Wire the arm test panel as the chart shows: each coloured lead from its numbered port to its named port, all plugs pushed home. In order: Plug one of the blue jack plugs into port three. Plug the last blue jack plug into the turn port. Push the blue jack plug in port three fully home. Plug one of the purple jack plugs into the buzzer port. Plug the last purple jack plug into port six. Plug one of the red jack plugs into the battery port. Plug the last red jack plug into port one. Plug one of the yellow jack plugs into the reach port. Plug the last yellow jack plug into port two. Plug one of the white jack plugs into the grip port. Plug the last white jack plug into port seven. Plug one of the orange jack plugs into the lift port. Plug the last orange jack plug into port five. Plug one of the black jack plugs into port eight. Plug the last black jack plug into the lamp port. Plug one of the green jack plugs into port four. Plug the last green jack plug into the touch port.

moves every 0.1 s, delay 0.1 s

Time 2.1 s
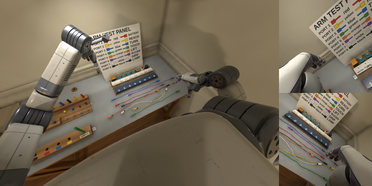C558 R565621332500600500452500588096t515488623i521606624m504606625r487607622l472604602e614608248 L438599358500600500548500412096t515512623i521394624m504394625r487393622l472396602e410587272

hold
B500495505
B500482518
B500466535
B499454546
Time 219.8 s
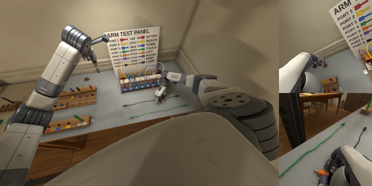C558 R550688345529586458417500444011t517528606i518566607m506543574r490541566l479539560e583600325 L438599358500600500548500412096t515512623i521394624m504394625r487393622l472396602e410587272

R502503502
R501505501
R500504500
hold
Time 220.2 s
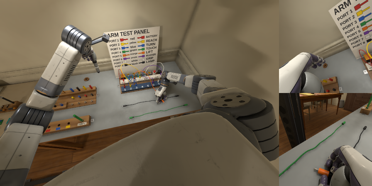C558 R551689346528586457417500444011t517528606i518566607m506543574r490541566l479539560e582601325 L438599358500600500548500412096t515512623i521394624m504394625r487393622l472396602e410587272

hold
hold
Rt500505500i500495500
hold
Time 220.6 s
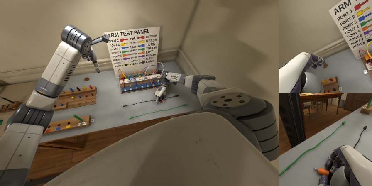C558 R551689346529586458417500444011t518529606i518565608m506543574r490541566l479539560e581601325 L438599358500600500548500412096t515512623i521394624m504394625r487393622l472396602e410587272

Ri500495500
Ri501495500
Ri501495500
Rt500503500i501495500
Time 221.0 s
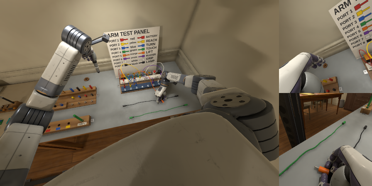C558 R551689346529586458417500444004t518532606i519558608m506543574r490541566l479539560e582601325 L438599358500600500548500412096t515512623i521394624m504394625r487393622l472396602e410587272

Rt500499500i500499500
R500500500t500503498i500497498m500500499l500500499
Rt500506497i501494497m500500497r500500497l500500497
Rt500507497
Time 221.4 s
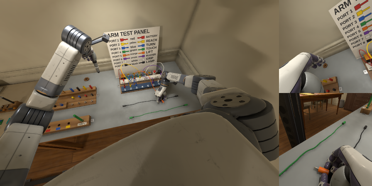C558 R551689346529586458417500444002t518533606i519557608m506543573r490541565l479539558e582601325 L438599358500600500548500412096t515512623i521394624m504394625r487393622l472396602e410587272

Rt500504499i501496498m500500497r500500497l501500497
Rt500502500i500497499m500500497r500500497l501501498
Rt500503499m500500497l500500498
Rm500500497r500501498l500501498
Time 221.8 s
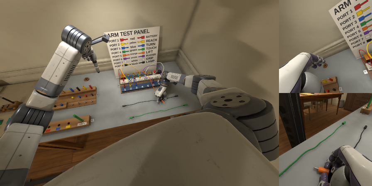C558 R551689346529586458417500444002t518533607i519557608m506543569r490541561l479540555e582601325 L438599358500600500548500412096t515512623i521394624m504394625r487393622l472396602e410587272

Ri501496498m500501498
R500500500
R500496500
R500490500
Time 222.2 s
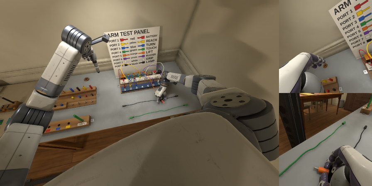C558 R551688345529586458417500444002t518534606i519557608m506544567r491541560l479540554e582601325 L438599358500600500548500412096t515512623i521394624m504394625r487393622l472396602e410587272

R499482502505502500500
R497476503511504499500
R495469505520505499500e548465492
R492464507526506499500t500504498i500495498r499500499
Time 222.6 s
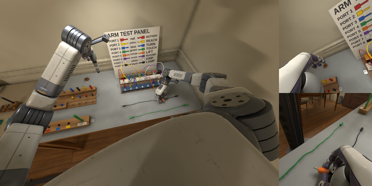C558 R549680347528591469415509448002t518534606i519557608m506544567r491541560l479540554e594592323 L438599358500600500548500412096t515512623i521394624m504394625r487393622l472396602e410587272

R487457511531507501500t500505498m500500499r499501498l500501499
R481453515532506503500i501494497m500500498
R477453519532504505500t501506497m500501497r500501498l500501498
R476455522531503506500i501493496r500501498
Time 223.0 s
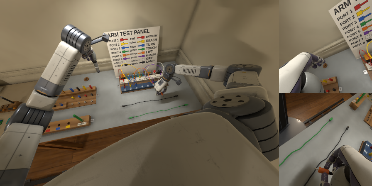C558 R543662355524597509411525463002t517534606i519556608m506545564r490542558l478542552e610576319 L438599358500600500548500412096t515512623i521394624m504394625r487393622l472396602e409587273

R474460525531502508500
R472463529531501511500m500500499l500500499
R470476533530500513500t500507497
R469491538529500514500
